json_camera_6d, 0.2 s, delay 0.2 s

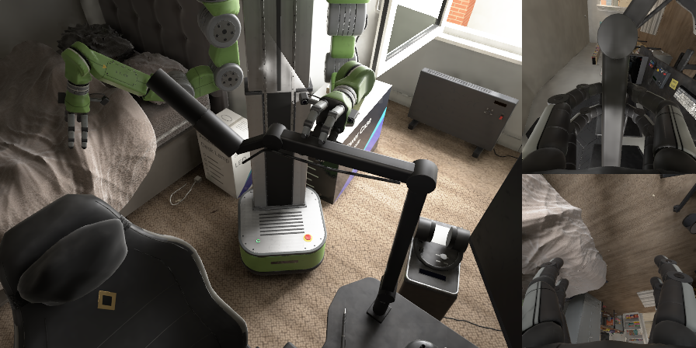R -602 -139 1238, -32 76 56, 41 65 -64, 126, tips 18 -74 147, 18 74 147, -18 74 147, -18 -74 147. L 106 -64 774, -48 64 -59, 0 68 74, 27, tips 19 29 147, 18 -15 144, -18 -15 144, -18 28 147. Camera 1879, -4 -69 -72
{"right": {"position": [-0.602, -0.139, 1.238], "rotation": [0.854, -0.021, 0.520, 0.408, 0.647, -0.644], "gripper": 0.126, "thumb": [0.018, -0.074, 0.147], "index": [0.018, 0.074, 0.147], "middle": [-0.018, 0.074, 0.147], "ring": [-0.018, -0.074, 0.147]}, "left": {"position": [0.106, -0.064, 0.774], "rotation": [-0.875, -0.359, 0.324, -0.004, 0.676, 0.737], "gripper": 0.027, "thumb": [0.019, 0.029, 0.147], "index": [0.018, -0.015, 0.144], "middle": [-0.018, -0.015, 0.144], "ring": [-0.018, 0.028, 0.147]}}

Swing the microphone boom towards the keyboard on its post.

{"right": {"position": [-0.602, -0.141, 1.239], "rotation": [0.854, -0.020, 0.520, 0.408, 0.646, -0.645], "gripper": 0.126, "thumb": [0.018, -0.074, 0.147], "index": [0.018, 0.074, 0.147], "middle": [-0.018, 0.074, 0.147], "ring": [-0.018, -0.074, 0.147]}, "left": {"position": [0.102, -0.059, 0.769], "rotation": [-0.896, -0.327, 0.302, -0.006, 0.686, 0.727], "gripper": 0.013, "thumb": [0.018, -0.001, 0.136], "index": [0.018, 0.011, 0.131], "middle": [-0.018, 0.011, 0.130], "ring": [-0.018, -0.013, 0.128]}}
